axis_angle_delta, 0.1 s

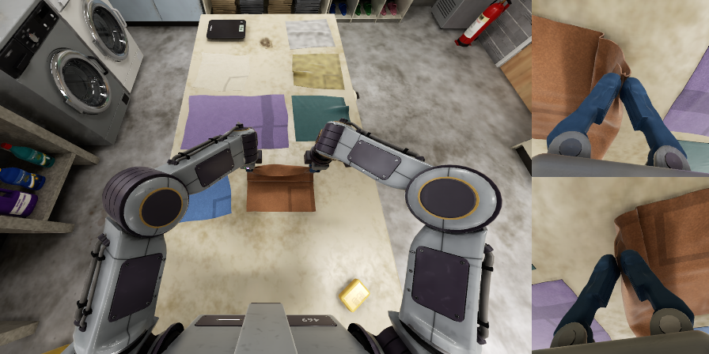R 474 -166 912, 4 0 -100, -100 1 -4, 2. L 476 58 913, 4 0 -100, 100 0 4, 1. Base. Head 0 69. Camera 216 0 1481, 36 0 -93, 0 -100 0

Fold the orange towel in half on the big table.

right position: -1.2 0.0 -2.4; rotation: 0.28 -0.95 -0.15 0.2; gripper: 0.0
left position: -1.2 0.0 -2.5; gripper: 0.0
